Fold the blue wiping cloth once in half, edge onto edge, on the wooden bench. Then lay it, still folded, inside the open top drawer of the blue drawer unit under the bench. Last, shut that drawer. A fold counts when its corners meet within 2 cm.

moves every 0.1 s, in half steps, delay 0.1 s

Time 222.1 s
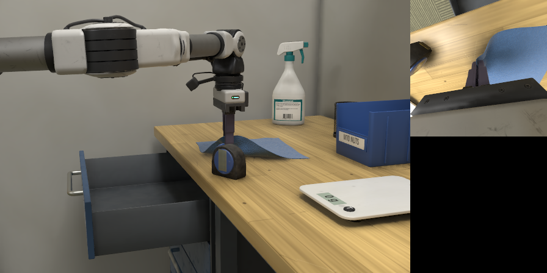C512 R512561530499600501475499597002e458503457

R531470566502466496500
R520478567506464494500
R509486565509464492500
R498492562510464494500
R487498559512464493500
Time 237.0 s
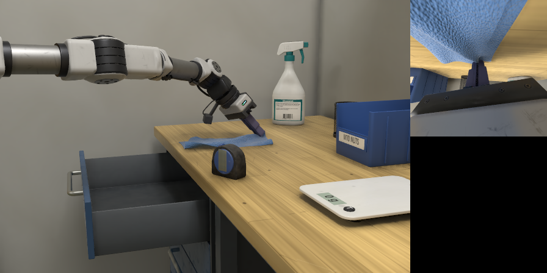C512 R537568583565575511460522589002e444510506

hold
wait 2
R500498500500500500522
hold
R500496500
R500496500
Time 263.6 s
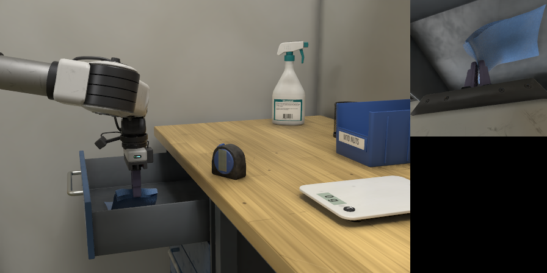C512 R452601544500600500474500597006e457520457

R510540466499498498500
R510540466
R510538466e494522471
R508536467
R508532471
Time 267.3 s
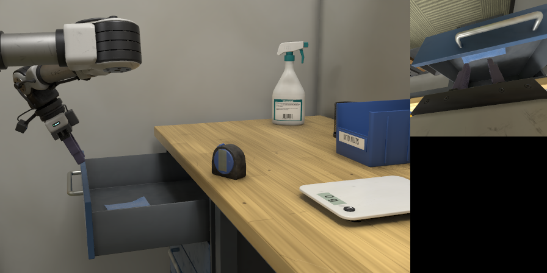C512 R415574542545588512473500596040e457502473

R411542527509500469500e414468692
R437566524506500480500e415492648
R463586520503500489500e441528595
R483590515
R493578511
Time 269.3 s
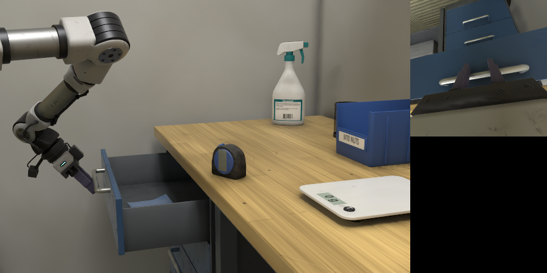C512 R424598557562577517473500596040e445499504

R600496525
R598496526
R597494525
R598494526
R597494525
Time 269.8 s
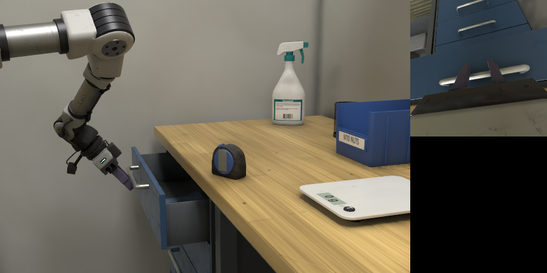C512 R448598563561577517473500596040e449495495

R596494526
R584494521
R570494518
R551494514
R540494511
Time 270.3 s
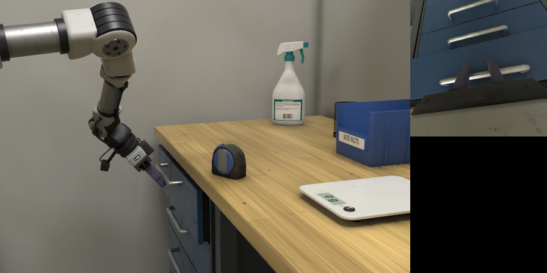C512 R468598569561577517473500596040e451495492

R534496510
R533496508
R522496505
R511494503
hold
hold
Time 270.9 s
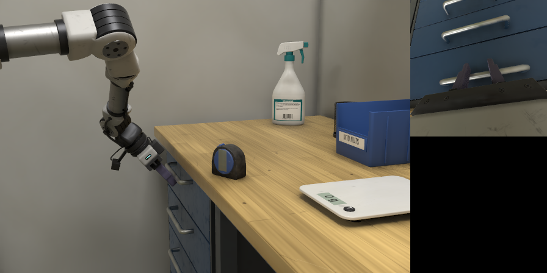C512 R474599570561577517473500596040e451496491

R489490497
R465484489
R437474482
R427470477500500500508
R429458473
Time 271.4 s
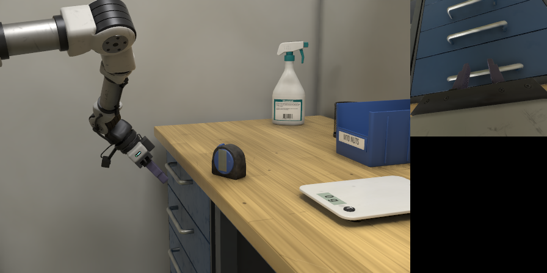C512 R466595568562576518473500596040e451493491

R432444466500502500516
R439430465e505470466
R445428468500500500520e506474461
R459442471e503474467
R470456478
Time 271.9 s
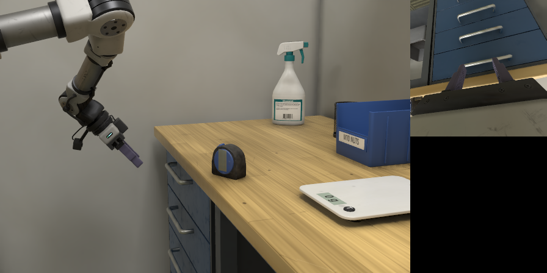C512 R450580560562576518473499596060e451485485

R482476490
hold
hold
hold
R500500500
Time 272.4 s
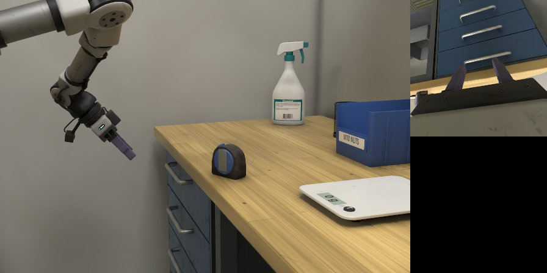C512 R448575558562577517473500596060e451481483

hold
hold
hold
hold
hold
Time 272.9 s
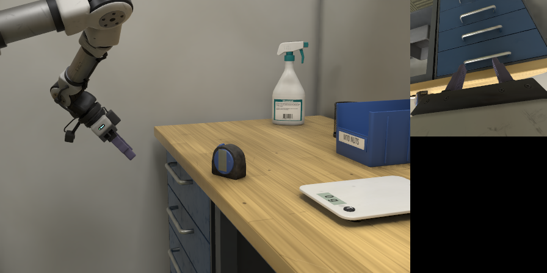C512 R448575558562577517473500596060e451481483

hold
hold
hold
hold
hold
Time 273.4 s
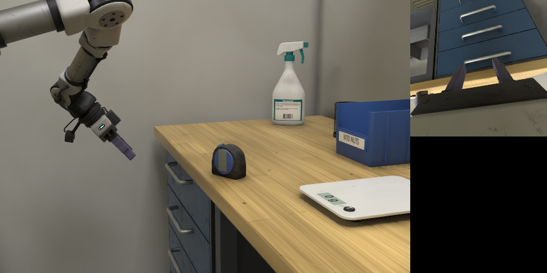C512 R448575558562577517473500596060e451481483

done
